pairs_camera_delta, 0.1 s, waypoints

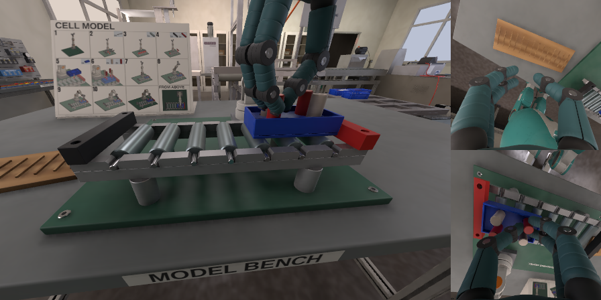R 61 -59 170, -5 88 48, -89 17 -42, 5, tips 0 -11 145, 12 12 146, -12 11 146. L -390 -115 90, 0 87 50, 80 -30 52, 24, tips 0 21 145, 12 -20 147, -12 -20 146. Base. Head 3 30. Camera 137, 0 -87 -50

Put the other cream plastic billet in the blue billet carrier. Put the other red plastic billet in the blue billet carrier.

R: rotation rx=-0.1 ry=+0.2 rz=-0.4 grip=+2 thumb thumb_x=+0 thumb_y=-2 thumb_z=+0 index index_x=+0 index_y=+2 index_z=+0 middle middle_x=+0 middle_y=+2 middle_z=+0 | L: position x=-1 y=+1 z=+0 grip=+1 thumb thumb_x=+0 thumb_y=+0 thumb_z=+0 index index_x=+0 index_y=+0 index_z=+0 middle middle_x=+0 middle_y=+0 middle_z=+0 | base forward=+0 left=+0 turn_left=+0.0 | head pan=+0.0 tilt=-0.1
